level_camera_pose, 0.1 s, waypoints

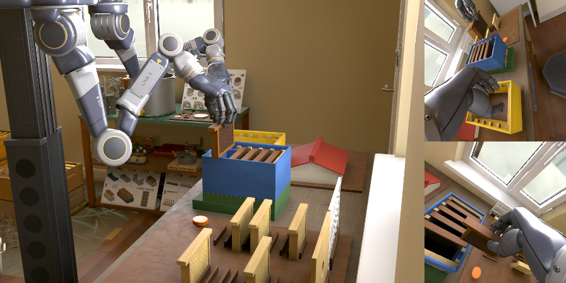R 19 323 1292, 11 99 1, 93 -10 -36, 15, tips 15 32 124, 21 62 125, 4 62 125, -13 62 122, -28 58 110. L 2 363 1705, 0 100 -1, -14 1 99, 29, tips 15 -25 124, 21 -69 126, 4 -69 126, -12 -69 121, -28 -71 109. Base. Camera 605, -1 28 96, 100 2 0
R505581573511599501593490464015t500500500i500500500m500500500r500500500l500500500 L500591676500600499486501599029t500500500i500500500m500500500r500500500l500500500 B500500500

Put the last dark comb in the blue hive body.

R503581590512599500593489466001t500515495i500490497m500497499
